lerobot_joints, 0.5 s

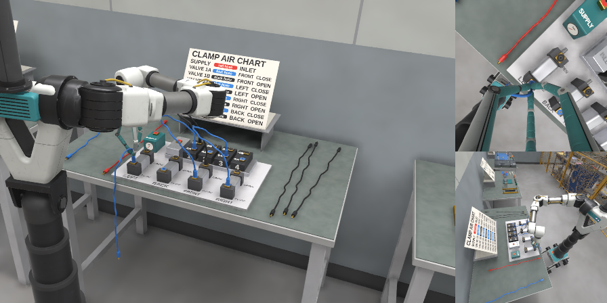R joints 75 36 -85 96 -103 87 -37, 492 -84 950, 0 0 -100, 12 -99 0, 4, tips 0 -7 200, 5 3 202, -11 6 200. Torso joints 457. Base. Camera -934 -678 1803, 86 14 -48, 18 -98 5
{"j1.pos": 75.3, "j2.pos": 36.5, "j3.pos": -84.9, "j4.pos": 96.5, "j5.pos": -102.6, "j6.pos": 87.5, "j7.pos": -37.2, "grip.pos": 2, "thumb_x.pos": 0.0, "thumb_y.pos": -6.6, "thumb_z.pos": 199.7, "index_x.pos": 5.4, "index_y.pos": 2.6, "index_z.pos": 201.6, "middle_x.pos": -11.5, "middle_y.pos": 5.7, "middle_z.pos": 200.0, "t1.pos": 456.8, "forward.pos": 0.0, "left.pos": 0.0, "turn_left.pos": 0.0}

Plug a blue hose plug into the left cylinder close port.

{"j1.pos": 75.3, "j2.pos": 36.4, "j3.pos": -84.9, "j4.pos": 96.5, "j5.pos": -102.5, "j6.pos": 87.5, "j7.pos": -37.1, "grip.pos": 27, "thumb_x.pos": 0.0, "thumb_y.pos": 23.4, "thumb_z.pos": 185.0, "index_x.pos": -33.5, "index_y.pos": -19.4, "index_z.pos": 176.8, "middle_x.pos": 24.9, "middle_y.pos": -14.2, "middle_z.pos": 180.1, "t1.pos": 456.8, "forward.pos": 0.0, "left.pos": 0.2, "turn_left.pos": 0.0}
